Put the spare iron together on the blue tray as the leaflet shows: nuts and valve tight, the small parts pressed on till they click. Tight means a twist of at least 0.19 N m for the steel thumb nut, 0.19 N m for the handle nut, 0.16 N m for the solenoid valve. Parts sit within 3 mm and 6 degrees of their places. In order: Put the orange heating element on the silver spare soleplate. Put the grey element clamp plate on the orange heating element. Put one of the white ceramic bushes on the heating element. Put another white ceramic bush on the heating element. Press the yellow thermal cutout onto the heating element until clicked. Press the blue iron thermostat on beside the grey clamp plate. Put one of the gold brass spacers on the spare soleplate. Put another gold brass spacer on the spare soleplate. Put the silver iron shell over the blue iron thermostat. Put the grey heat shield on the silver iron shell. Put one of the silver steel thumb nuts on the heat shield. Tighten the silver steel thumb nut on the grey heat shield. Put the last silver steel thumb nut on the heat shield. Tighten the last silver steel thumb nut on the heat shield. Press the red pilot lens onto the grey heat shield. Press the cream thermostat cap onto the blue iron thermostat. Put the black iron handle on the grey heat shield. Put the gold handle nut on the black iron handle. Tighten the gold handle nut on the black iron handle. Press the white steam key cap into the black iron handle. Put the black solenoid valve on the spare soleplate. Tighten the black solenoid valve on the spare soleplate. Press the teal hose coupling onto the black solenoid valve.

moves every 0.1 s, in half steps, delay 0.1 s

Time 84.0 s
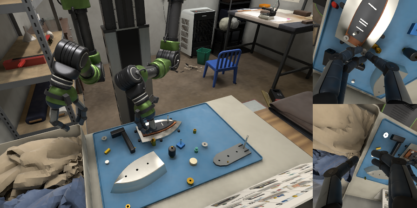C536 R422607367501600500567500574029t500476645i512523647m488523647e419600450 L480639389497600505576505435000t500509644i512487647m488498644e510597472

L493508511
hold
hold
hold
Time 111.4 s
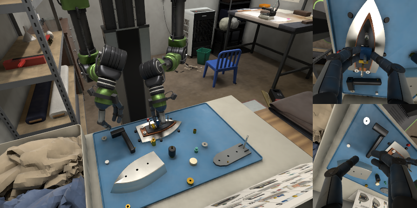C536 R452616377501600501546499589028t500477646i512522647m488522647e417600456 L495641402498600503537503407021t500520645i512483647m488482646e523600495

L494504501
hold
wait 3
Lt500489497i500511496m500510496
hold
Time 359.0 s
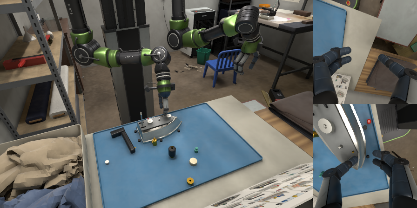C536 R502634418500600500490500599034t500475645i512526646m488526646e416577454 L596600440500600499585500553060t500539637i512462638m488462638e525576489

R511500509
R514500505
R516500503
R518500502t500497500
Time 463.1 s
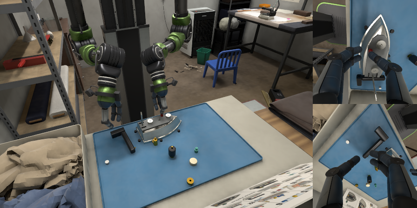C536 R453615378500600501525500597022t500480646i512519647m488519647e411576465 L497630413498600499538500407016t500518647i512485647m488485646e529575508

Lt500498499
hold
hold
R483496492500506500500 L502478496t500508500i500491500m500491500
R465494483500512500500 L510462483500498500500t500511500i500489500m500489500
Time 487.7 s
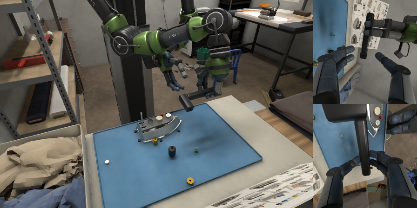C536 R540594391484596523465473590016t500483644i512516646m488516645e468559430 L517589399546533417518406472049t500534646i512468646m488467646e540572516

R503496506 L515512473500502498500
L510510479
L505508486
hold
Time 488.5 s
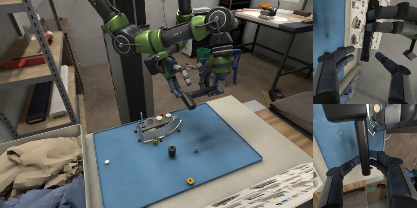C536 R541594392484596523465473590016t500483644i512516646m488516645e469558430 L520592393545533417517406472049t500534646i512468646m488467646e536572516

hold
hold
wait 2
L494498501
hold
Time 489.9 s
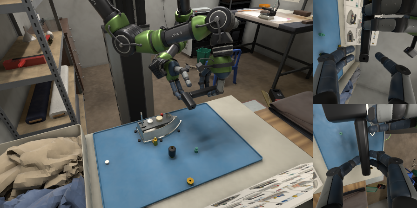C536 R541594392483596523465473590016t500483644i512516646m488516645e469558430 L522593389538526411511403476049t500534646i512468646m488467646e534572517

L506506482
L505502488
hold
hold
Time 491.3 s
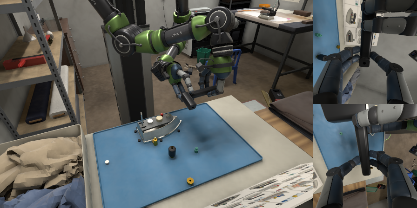C536 R541594392483596523465473590016t500483644i512516646m488517646e469558430 L523594386538526411511403476021t500520646i512482647m488481647e532573516

Lt500475488i500516493m500515493
Lt500475488i500519492m500518493
hold
Lt500477489m500519493
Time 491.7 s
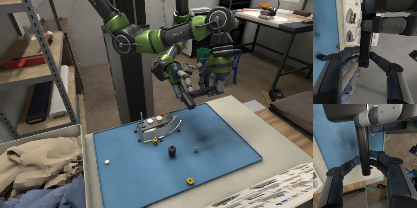C536 R541594392483596523465473590016t500484644i512517646m488517646e469558430 L523594386538526411511403476018t500517645i512482647m488481646e532573516

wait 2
Rt500511496i500491497m500492498
Rt500501500i500499500m500499500
Rt500498500i500501500m500501500
Rt500497500i500502500m500502500
Rt500497499i500503499m500503499
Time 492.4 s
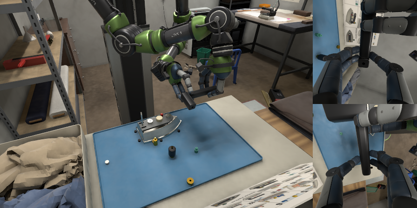C536 R541594392483596523465473590021t500481645i512519647m488519646e469558430 L523594386538526411511403476018t500517645i512482647m488481646e532573516

Rt500492500i500509499m500508500
Rt500490501i500510500m500509500
hold
hold
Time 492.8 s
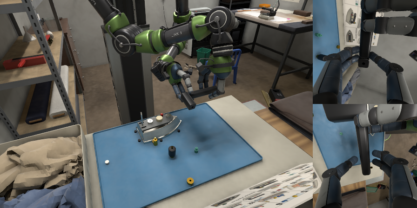C536 R541594392483596523465473590040t500471645i512528647m488528646e469558430 L523594386538526411511403476018t500517645i512482647m488481646e532573516

hold
R500486498m500501500
R503462494
R492440477500504498500
R468428453496510498500
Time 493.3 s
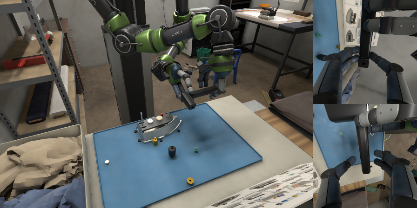C536 R541589390483596523465473590041t500470645i512529647m488528646e470557429 L523594386538526411511403476018t500517645i512482647m488481646e532573516

R438440430494516497500
R413460418492522499500
R398480412492526499500 Lt500478490i500520491m500519492
R396488412492528499500
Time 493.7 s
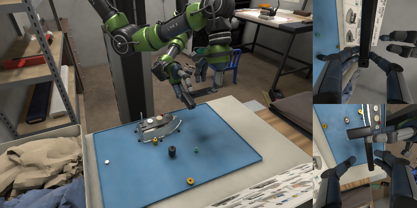C536 R529581377487597521476477594041t500470645i512529647m488529646e466558424 L523594386538526411511403476018t500517645i512482647m488481646e532573516

R391496420490528499500 L494498503504500500500
R386506429490528499500 L486498505510500503500
R379520445490528499500 L473498510523498510500
R373532464490528497500 L457500514537498517500
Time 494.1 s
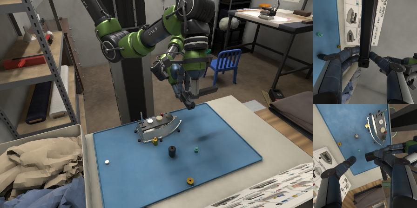C536 R512581364491598518490482598041t500470645i512529647m488529646e455563422 L522594387537530412512405473018t500517645i512482646m488481646e533573516

R369544486490528497500 L440504519552498523500
R365554502490528499500 L426508521562500528500
R366560512490528499500 L418508522565500530500
R370560518490528499500 L416508522569500531500
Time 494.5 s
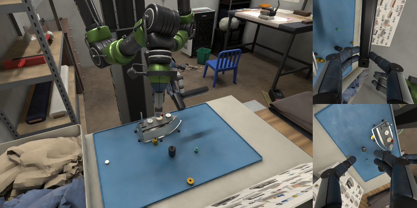C536 R487591362496599513509488599041t500470645i512529647m488529646e439571430 L510596390531564430528423442018t500517645i512482646m488481646e534574512

R376560521490528499500 L416508522569500531500
R377560523490530499500 L416512522571502533500
R377564523492528499500 L414514520569502533500
R376564521492528499500 L416516518569500533500
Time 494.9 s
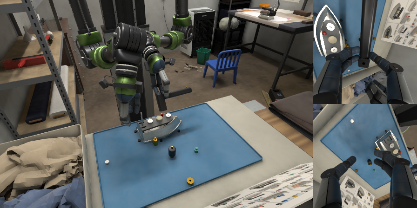C536 R468600365499600508524492597041t500470645i512529647m488529646e425576444 L497599393518589458538455420018t500517645i512482646m488481646e526576499

R380562519492528499500 L422514515566500528500
R386558518490526499500 L434514514556500525500
R404548515492522499500 L453512512539500518500
R428536515494516499500 L471512509521500510500
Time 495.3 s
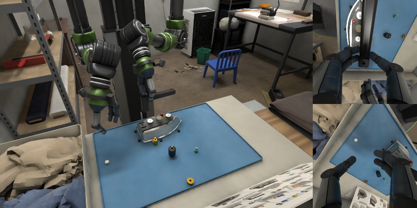C536 R447611367501600503540497592041t500470645i512529647m488529646e417576458 L484602396502600494542493410018t500517645i512482646m488481646e517576485

R457522512496512502500 L487508507
L496504504
hold
hold
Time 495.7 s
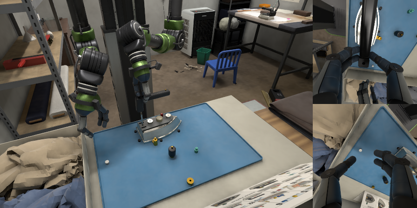C536 R439615369501600501546499589041t500470645i512529647m488529646e415576462 L481604397499600500542500409018t500517645i512482646m488481646e516576484

hold
hold
L502498502
L504498502
hold
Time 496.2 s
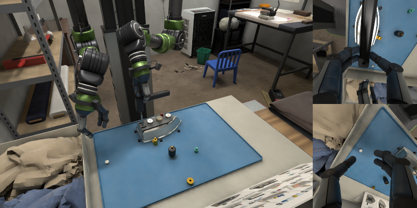C536 R439615369501600501546499589041t500470645i512529647m488529646e415576462 L481604397499600500542500409018t500517645i512482646m488481646e516576484

hold
R502498502
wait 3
Lt500479491m500519492
hold
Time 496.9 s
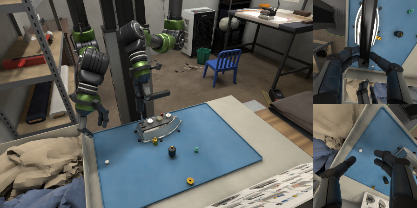C536 R440615369501600501546499589041t500470645i512529647m488529646e415576462 L481604397499600500542500409018t500517645i512482646m488481646e516576484

hold
L504502502502500496500
L506506501503500492500
L504504500503500492500
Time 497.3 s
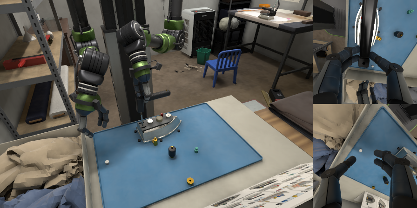C536 R440615369501600501546499589041t500470645i512529647m488529646e415576462 L482605397501600501542500409018t500517645i512482646m488481646e516576483

L502502502
hold
hold
hold
hold
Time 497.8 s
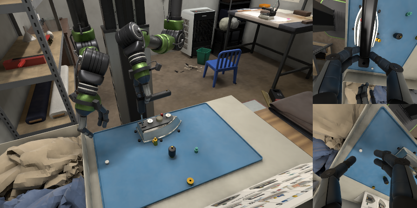C536 R440615369501600501546499589041t500470645i512529647m488529646e415576462 L482605397503600501542500409018t500517645i512482646m488481646e516576483

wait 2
L500500500
L502502500
L502504500
L502506502
L500506502
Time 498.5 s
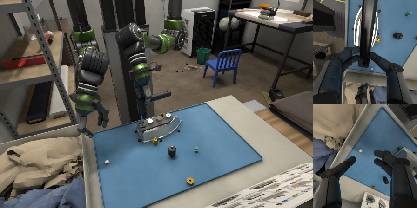C536 R440615369501600501546499589041t500470645i512529647m488529646e415576462 L482606397503600501542500409018t500517645i512482646m488481646e516576483

L498506502
L498506502
L498506502
hold
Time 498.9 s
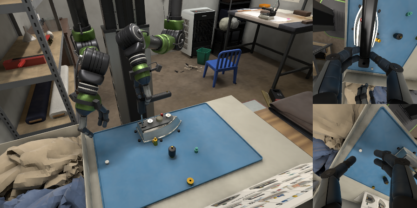C536 R440615369501600501546499589041t500470645i512529647m488529646e415576462 L482606397503600501543500409018t500517645i512482646m488481645e516576483

hold
L498502502
L498500504
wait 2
L500500502
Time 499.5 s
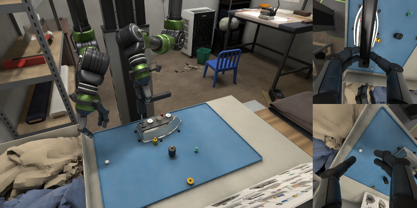C536 R440615369501600501546499589041t500470645i512529647m488529646e415576462 L482606397503600501542500409018t500517645i512482646m488481645e516576483

hold
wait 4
L500500502
L500502502
L500504502
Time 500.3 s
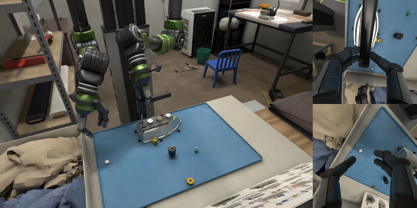C536 R440615369501600501546499589041t500470645i512529647m488529646e415576462 L482606397503600501542500409018t500517645i512482646m488481645e516576483

L502504502
L502504502
L502504502
L500504502
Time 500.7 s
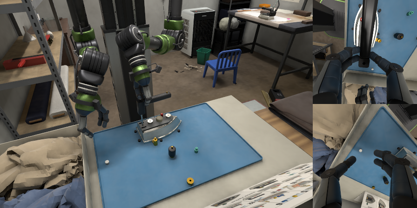C536 R440615369501600501546499589041t500470645i512529647m488529646e415576462 L482607397503600501542500409018t500517645i512482646m488481645e516576483

L500504502
L500504502
L500504502
L502504502
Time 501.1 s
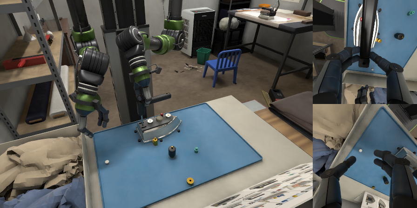C536 R440615369501600501546499589041t500470645i512529647m488529646e415576462 L482608397503600501542500409018t500517645i512482646m488481645e516576483

L502504502
L502504502
L500504502
L500504502
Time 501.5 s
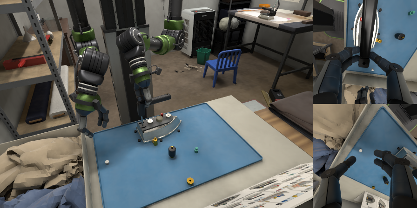C536 R440615369501600501546499589041t500470645i512529647m488529646e415576462 L482609397503600501542500409018t500517645i512482646m488481645e516576484

L500504502
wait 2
L500502502
L500500504
hold
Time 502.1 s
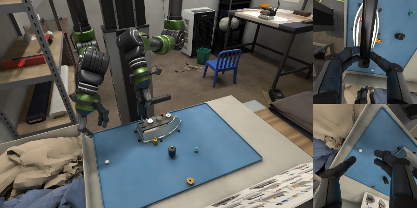C536 R440615369501600501546499589041t500470645i512529647m488529646e415576462 L482609397502600501542500409018t500517645i512483646m488482645e516576484

L500498502
L500496500
L502498500
L500496500
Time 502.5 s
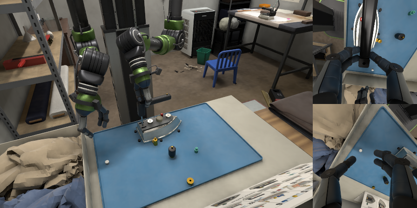C536 R440615369501600501546499589041t500470645i512529647m488529646e415576462 L482609397503600501542500409018t500517645i512483646m488482645e516576484

L498496502
hold
L498500502
L500502502
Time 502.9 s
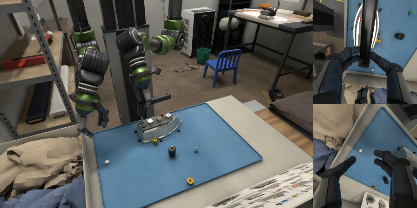C536 R440615369501600501546499589041t500470645i512529647m488529646e415576462 L482609396503600501542500409018t500517645i512483646m488482645e516576483

L500504502
L500504502
hold
L500504500
L500502502
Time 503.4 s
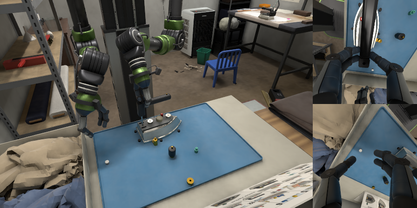C536 R440615369501600501546499589041t500470645i512529647m488529646e415576462 L482609396503600501542500409018t500517645i512483646m488482645e516576483

L500500504
hold
hold
L500502502
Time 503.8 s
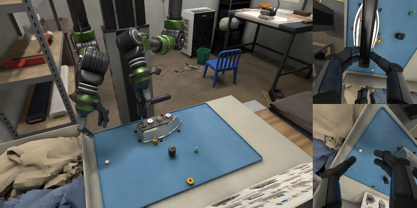C536 R440615369501600501546499589041t500470645i512529647m488529646e415576462 L482609397503600501542500409018t500517645i512483646m488482645e516576484

L500504502
hold
L500504504
L501502506
L501500506
hold
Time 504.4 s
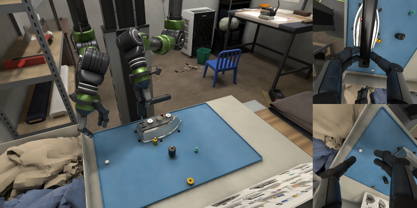C536 R440615369501600501546499589041t500470645i512529647m488529646e415576462 L482609397503600501542500409018t500518645i512483646m488482645e516576484

L502496502
L502496502
L502498504
L502502504
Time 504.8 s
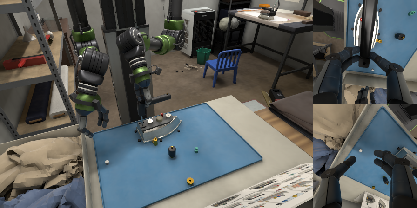C536 R440615369501600501546499589041t500470645i512529647m488529646e415576462 L482609397503600501542500409018t500518645i512483646m488482645e517576484

L500504504
L500504502
L500504502
L502504502
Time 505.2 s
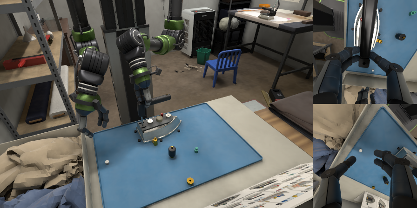C536 R440615369501600501546499589041t500470645i512529647m488529646e415576462 L482610397503600501542500409018t500518645i512483646m488482645e517576484

L502504502
L502504502
L500504504
L500504504
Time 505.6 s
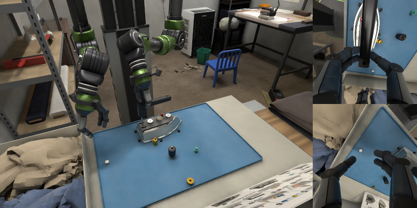C536 R440615369501600501546499589041t500470645i512529647m488529646e415576462 L482611397503600501542500409018t500518645i512483646m488482645e517576485

L500504504
L502504502
L502504502
L502504502498500500500
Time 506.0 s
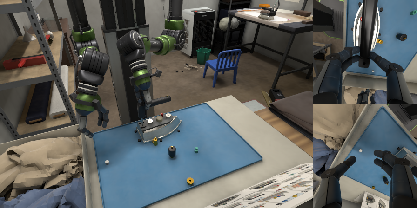C536 R440615369501600501546499589041t500470645i512529647m488529646e415576462 L482612397503600501542500409018t500518645i512483646m488482645e517576485

hold
L500504502
hold
L500504502
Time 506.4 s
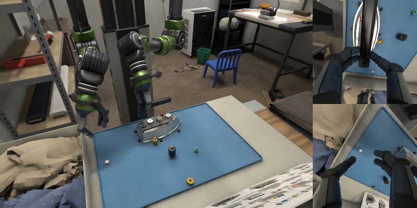C536 R440615369501600501546499589041t500470645i512529647m488529646e415576462 L482613397503600500542499409018t500518645i512483646m488482645e517576485

L502504502498498500500
L502504502
L502504502
L500502502
